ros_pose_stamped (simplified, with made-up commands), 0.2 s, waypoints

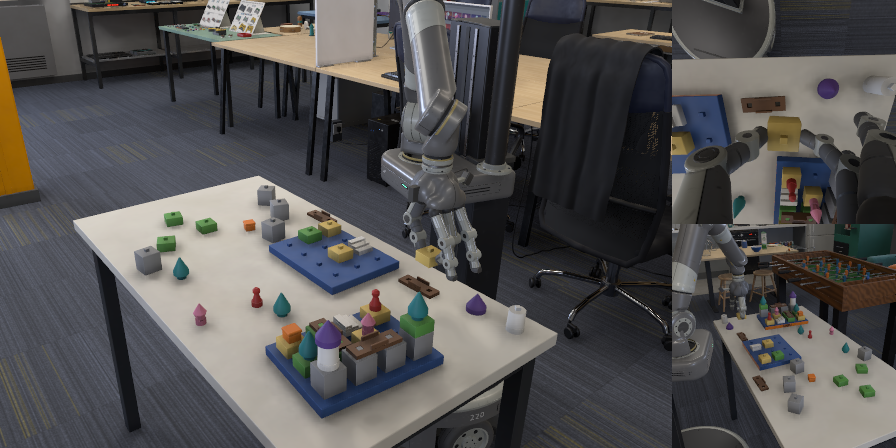R 280 438 121, 0 0 -100, -22 98 0, 38, tips 0 -32 175, 30 99 175, 0 29 178, -30 94 177. Base. Camera 854 1399 684, -32 -85 -42, -94 35 0
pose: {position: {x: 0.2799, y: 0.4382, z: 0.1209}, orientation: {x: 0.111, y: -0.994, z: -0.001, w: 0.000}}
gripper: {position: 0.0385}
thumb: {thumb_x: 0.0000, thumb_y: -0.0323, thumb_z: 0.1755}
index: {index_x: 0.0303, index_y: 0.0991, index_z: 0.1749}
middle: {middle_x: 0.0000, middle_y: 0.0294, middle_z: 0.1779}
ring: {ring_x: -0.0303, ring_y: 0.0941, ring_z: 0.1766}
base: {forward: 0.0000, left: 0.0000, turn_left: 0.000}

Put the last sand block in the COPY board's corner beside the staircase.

pose: {position: {x: 0.2833, y: 0.4188, z: 0.1204}, orientation: {x: 0.016, y: -1.000, z: 0.001, w: 0.001}}
gripper: {position: 0.0239}
thumb: {thumb_x: 0.0000, thumb_y: -0.0214, thumb_z: 0.1726}
index: {index_x: 0.0303, index_y: 0.0995, index_z: 0.1747}
middle: {middle_x: 0.0000, middle_y: 0.0125, middle_z: 0.1730}
ring: {ring_x: -0.0303, ring_y: 0.0940, ring_z: 0.1766}
base: {forward: 0.0002, left: 0.0000, turn_left: 0.000}
